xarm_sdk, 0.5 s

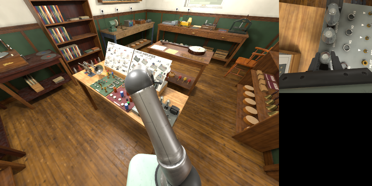R 556 62 128, -12 -39 -91, -95 31 0, 29. Head 5 46. Camera 12 156 718, 70 6 -72, 8 -100 0
arm.set_servo_cartesian([555.9, 62.4, 127.8, -179.8, -23.9, -108.1])
arm.set_gripper_position(224)
head.move(4.5, 45.8)

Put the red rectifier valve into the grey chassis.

arm.set_servo_cartesian([555.9, 62.7, 119.8, -180.1, -23.7, -108.0])
arm.set_gripper_position(165)
head.move(4.4, 45.8)
